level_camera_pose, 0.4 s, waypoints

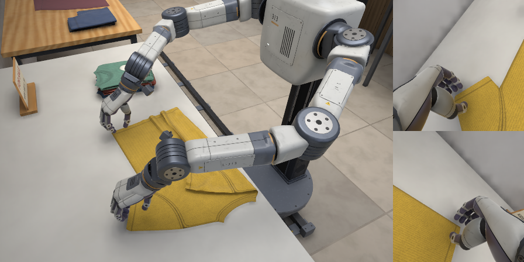R -263 639 728, -2 100 -1, -85 -2 -53, 28, tips 15 25 124, 21 68 125, 4 68 125, -12 68 122, -28 71 109. L -157 640 415, -1 100 0, 100 1 4, 30, tips 15 -24 124, 21 -69 126, 4 -70 126, -12 -70 122, -27 -72 109. Base. Camera 685, 0 67 74, 100 0 0
R434660432498600499415498447028t500500500i500500500m500500500r500500500l500500500 L461660354499600500600501504030t500500500i500500500m500500500r500500500l500500500 B500500500

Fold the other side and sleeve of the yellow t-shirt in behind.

R434667432497600499415497447027t501501500m500499500 L461667354497600500600503504030t501501500l500499500
